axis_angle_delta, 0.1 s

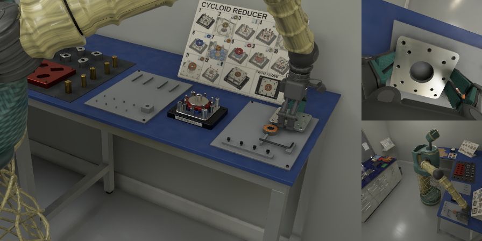R 858 -466 9, 1 1 -100, -96 -26 -1, 112. Base. Camera -329 -1062 722, 64 58 -50, 69 -72 5

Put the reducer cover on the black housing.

position: 0.0 -0.1 -0.2; rotation: 0.65 -0.76 -0.01 0.3; gripper: 10.2
base: 0.0 0.0 0.0
